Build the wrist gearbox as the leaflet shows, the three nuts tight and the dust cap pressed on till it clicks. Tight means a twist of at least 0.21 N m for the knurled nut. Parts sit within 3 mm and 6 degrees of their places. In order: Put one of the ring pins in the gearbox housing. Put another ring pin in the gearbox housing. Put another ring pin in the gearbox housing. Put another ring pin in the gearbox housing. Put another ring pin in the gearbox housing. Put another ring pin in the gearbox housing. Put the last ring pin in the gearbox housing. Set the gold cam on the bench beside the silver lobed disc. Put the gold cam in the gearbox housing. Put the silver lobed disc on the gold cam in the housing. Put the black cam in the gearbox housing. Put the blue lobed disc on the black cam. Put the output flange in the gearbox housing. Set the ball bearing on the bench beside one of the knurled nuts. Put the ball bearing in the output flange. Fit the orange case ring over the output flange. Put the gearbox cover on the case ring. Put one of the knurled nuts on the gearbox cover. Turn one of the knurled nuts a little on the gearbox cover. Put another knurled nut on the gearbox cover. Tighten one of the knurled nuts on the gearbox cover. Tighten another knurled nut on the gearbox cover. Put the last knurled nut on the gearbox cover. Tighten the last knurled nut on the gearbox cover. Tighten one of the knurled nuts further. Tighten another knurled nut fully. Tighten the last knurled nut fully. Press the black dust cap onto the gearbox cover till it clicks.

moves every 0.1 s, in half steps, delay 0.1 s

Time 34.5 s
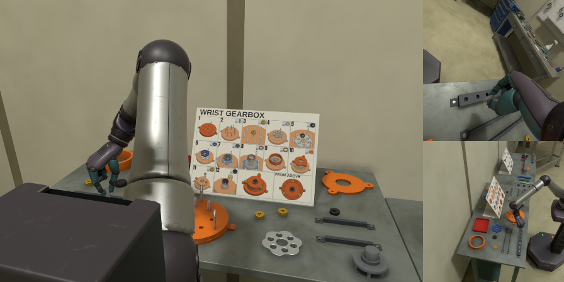C521 R428617458499600501419500442001t515535624i516557625m507545563r490541556l478541551e480523405

R637482490r500502499l500501500
R637486490e552480478
R637490490
R637492490
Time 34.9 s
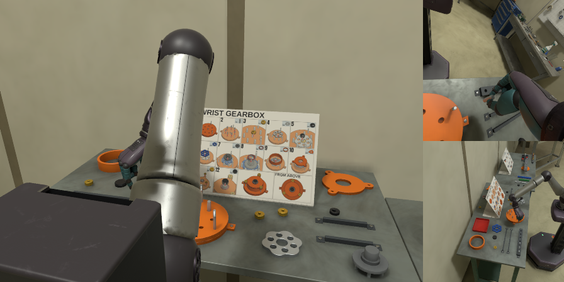C521 R448615457499600501419500442001t515535624i516557625m507545563r490543556l478542551e487520402

R638494491499502498500
R639496491
R637498490
R637506490
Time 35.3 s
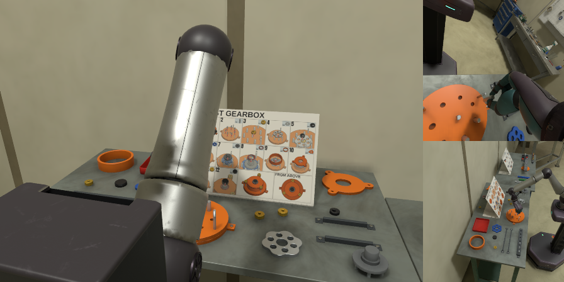C521 R474614455500600501418500443001t515535624i516557625m507545563r490543556l478542551e498518398

R632516489
R618544491e544530512
R596566492e538540523
R563576495e527542528
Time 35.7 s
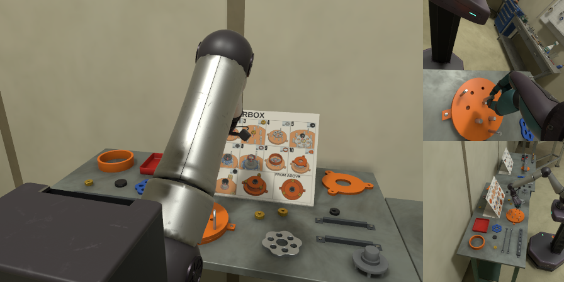C521 R494620454500600500418500443001t515535624i516557625m507545563r490543556l478542551e506522399

R535568496
R514546496
hold
hold
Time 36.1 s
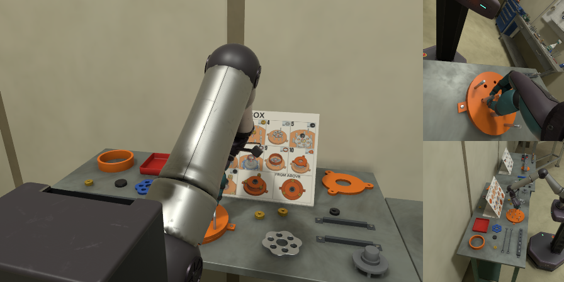C521 R498629454500600500418500443001t515535624i516557625m507545563r490543556l478542551e508526402

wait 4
R499498498
hold
hold
R499502498
R497504497
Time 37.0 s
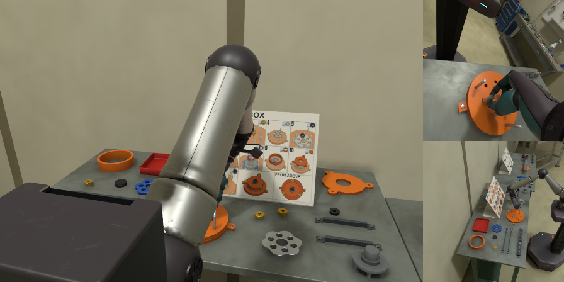C521 R498629454500600501418500443001t515535624i516557625m507545563r490543556l478542551e508527402

R497508497
R497510497
R499512498
R501512497
